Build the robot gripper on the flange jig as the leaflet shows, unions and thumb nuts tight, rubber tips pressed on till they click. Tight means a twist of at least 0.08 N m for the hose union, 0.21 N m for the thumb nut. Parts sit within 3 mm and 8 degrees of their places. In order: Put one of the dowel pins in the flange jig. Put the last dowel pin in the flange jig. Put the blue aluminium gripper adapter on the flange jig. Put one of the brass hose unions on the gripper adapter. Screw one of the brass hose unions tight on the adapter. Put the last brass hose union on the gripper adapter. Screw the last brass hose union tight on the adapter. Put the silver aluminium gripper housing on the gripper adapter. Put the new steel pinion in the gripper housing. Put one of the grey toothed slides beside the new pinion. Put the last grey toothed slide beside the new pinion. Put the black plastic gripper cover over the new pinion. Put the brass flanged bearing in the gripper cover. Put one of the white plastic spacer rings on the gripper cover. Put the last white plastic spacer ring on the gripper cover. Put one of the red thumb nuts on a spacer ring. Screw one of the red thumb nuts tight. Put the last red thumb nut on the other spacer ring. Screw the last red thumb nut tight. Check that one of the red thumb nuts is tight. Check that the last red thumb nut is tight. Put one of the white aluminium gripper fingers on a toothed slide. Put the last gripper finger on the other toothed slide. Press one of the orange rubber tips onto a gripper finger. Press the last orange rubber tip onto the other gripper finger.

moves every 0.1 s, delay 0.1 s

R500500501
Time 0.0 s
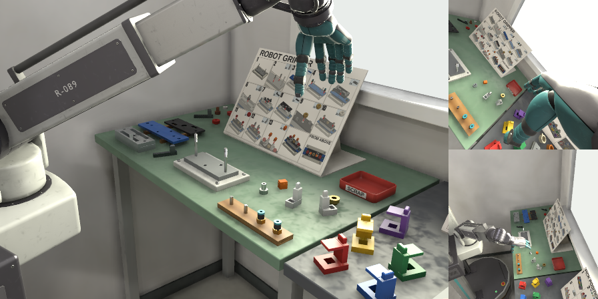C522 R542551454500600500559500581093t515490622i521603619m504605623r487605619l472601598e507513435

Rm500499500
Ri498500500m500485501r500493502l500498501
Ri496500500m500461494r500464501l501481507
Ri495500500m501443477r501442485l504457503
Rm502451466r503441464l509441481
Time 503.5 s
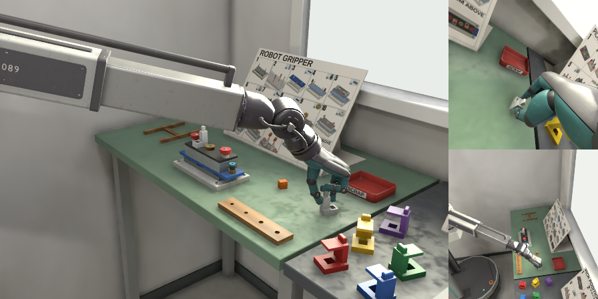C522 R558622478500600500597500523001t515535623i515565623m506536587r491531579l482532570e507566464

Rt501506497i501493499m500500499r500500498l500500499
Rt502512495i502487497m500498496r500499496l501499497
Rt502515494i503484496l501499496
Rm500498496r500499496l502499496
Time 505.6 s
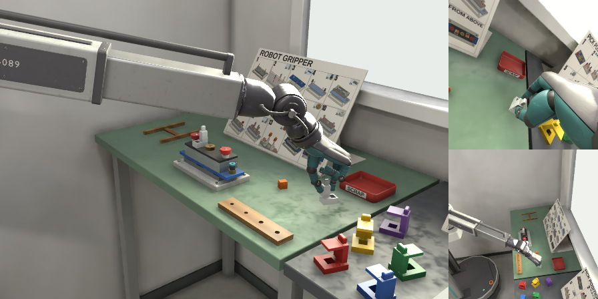C522 R556613479500600500597500525000t515536621i516564622m507533570r492529565l484531556e505557465

R468479525500495500500
R459481532500494500500
R455482535500492500500
R455484536501491500500
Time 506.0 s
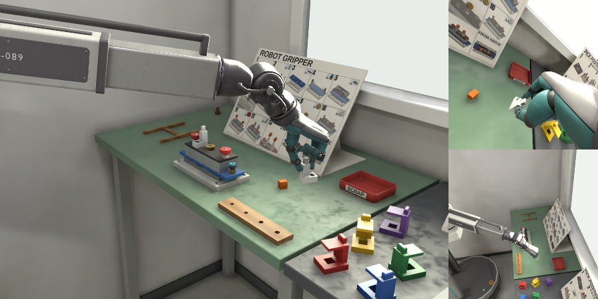C522 R542604490501600499595499532000t515536621i516564622m507533570r492529565l484531556e490550474

R455486537501490500500
R455487536500490500500
R455487535500490500500t502513495r500500498
R457487535501490500500
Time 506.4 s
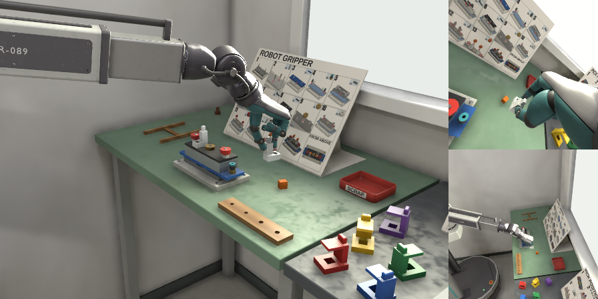C522 R523598505502600500589498546000t515536621i516564622m507533570r492529565l484531556e473544483

R460488533501491500500
R462492531501493501500
R465497528501494501500
R472504524500496500500
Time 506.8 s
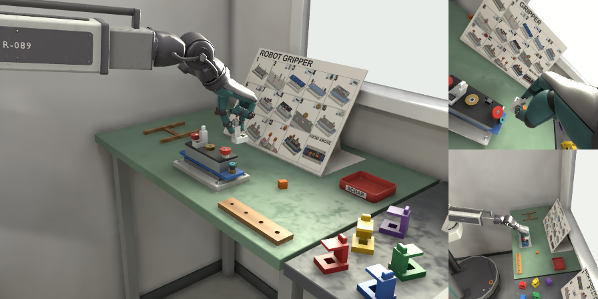C522 R505594519502600501583498556000t516536621i516564622m507533570r492529565l483531556e459541490

R478510519500497500500
R487515510
R495516503
R500510501
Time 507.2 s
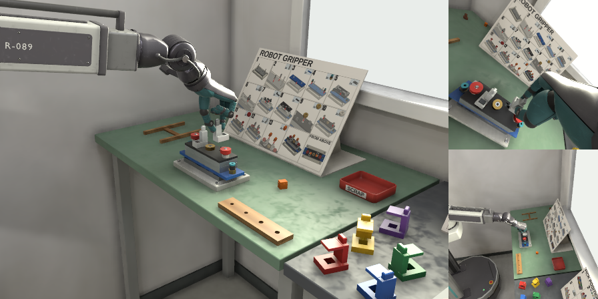C522 R497598525503600501581497559000t516536621i516564622m507533570r492529565l483531556e454546494

hold
hold
hold
R501502500
R502504500501500501500
